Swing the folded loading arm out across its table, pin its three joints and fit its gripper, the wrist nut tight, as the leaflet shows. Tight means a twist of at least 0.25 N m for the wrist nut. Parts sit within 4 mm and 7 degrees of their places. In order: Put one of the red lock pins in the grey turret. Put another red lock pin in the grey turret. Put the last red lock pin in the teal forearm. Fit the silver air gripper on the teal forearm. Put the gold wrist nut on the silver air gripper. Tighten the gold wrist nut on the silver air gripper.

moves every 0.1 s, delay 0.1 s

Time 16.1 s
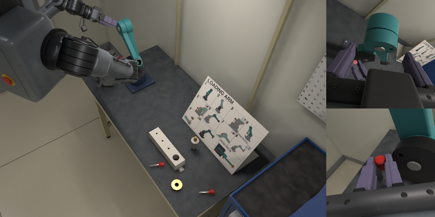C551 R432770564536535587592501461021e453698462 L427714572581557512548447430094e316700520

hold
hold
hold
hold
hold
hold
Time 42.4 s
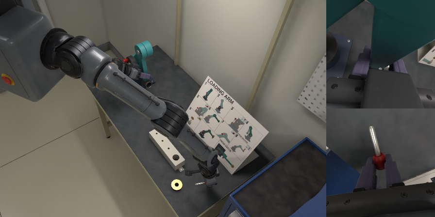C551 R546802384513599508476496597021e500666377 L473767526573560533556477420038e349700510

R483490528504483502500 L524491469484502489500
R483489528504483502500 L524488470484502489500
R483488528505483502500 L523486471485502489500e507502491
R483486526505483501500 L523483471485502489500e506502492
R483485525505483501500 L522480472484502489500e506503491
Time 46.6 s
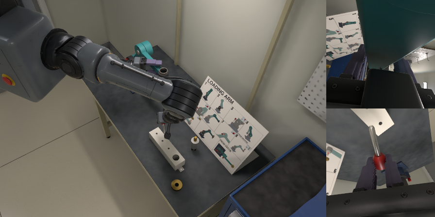C551 R491768450477585547403485481021e507644378 L492727498600500493500400500056e350709493

R474491524507485496500 L491499500
R472490523507484496500 L480500502
R473490523508485496500 L470500506500499500500
R474489523508485496500 L465499511499498500500
R476488522508485495500 L463498518499496500500e462506505
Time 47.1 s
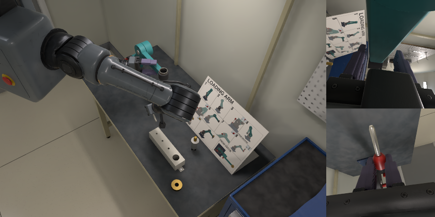C551 R477763464470581551412497452021e506650379 L485726500600500494500400500056e341711494

R476488521508485495500 L462497525499495500497e462504507
R477487521508485495500 L461497531498494500497e463502505
R477486521508485495500 L461497535498493500500e464500504
R478485520509485494500 L461497537499493500500
R478485520509485494500 L462497537499493501500
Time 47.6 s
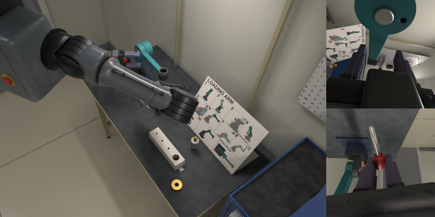C551 R464756476463576553430515430021e506656382 L464725514600501504500400503056e320713497

R479486519508486494500 L463498536499493500500
R479485518508486494500 L463498537500493500500
R481485517508486494500 L464499538500493500500
R482484518508485494500 L466501539500493500500e476493506
R483483518509485494500 L467502539500493500500e479492507
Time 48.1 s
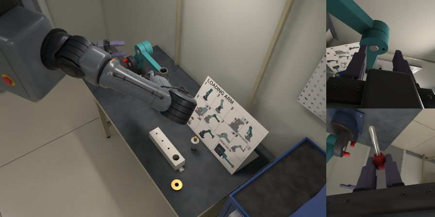C551 R453748486457573554455534417021e505662386 L443724535598502517501400504053e304711498

R484483517509486493500 L468501541501494500500e481492506
R484484516508486493500 L469503540501494500500e485493506
R486484516508486493500e501507516 L469504541502494499500e487493506
R488483517509486493500e501505516 L471503541502494499500e489493506
R489483517509486493500 L473503539502494500500
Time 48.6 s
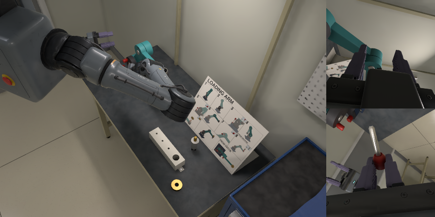C551 R444739496452570552484552416021e505667393 L426725558596501529500400503053e294707502

R491483517509486492500 L477502534502495500500
R493483518508486492500 L482502526501496500500
R497484519508487492500 L491501514
R501484521508487492500 L498500504
R506484523508487493500 L500500500
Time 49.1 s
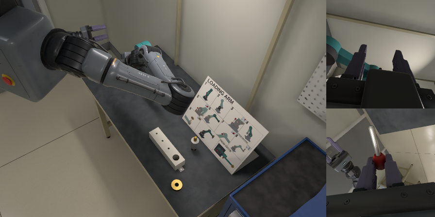C551 R440730506449570550515565425021e506671403 L415726574593500536500400500053e291704505

R510485525508487493500
R512487523507489494500
R511490519505492495500
R507495510503496497500
R502498503
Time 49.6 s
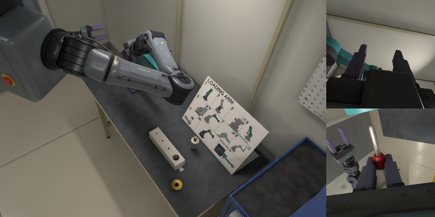C551 R445722518447570548538570440021e506671414 L415726574593500536500400500053e291704505

R500500500
hold
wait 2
R499501500
R498501501
R498501501
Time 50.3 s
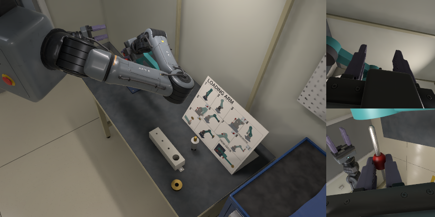C551 R445722519447570548539571441021e506671415 L415726574593500536500400500053e291704505

hold
hold
R503499502
R506499504
R508499505500499500500
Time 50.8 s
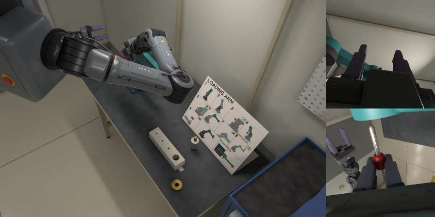C551 R446722520447570548539571441021e506671415 L415727574593500536500400500053e291704505

R508499505
R509499506
R509499507
R512499509
R514500509
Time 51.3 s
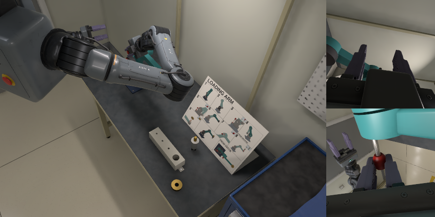C551 R451722523446570547540571441021e506670418 L415726574593500536500400500053e291704505

R514500509
R512500508
R509500506
R506499504
R504499502
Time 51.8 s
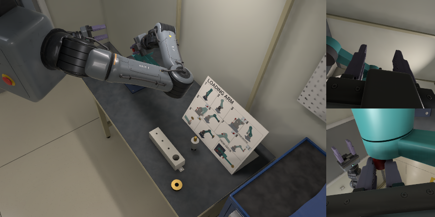C551 R457722527446570548539571441021e506670420 L415726574593500536500400500053e291704505

hold
hold
R502500501501501499516
hold
hold
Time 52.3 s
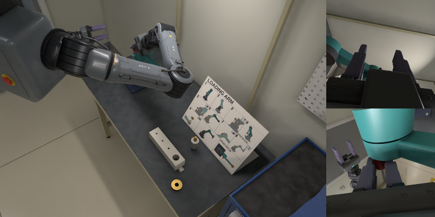C551 R457722527447569548540571442021e506670421 L415727574593500536500400500053e291704505

hold
hold
R501499500500500500500
R499499499
R499494493
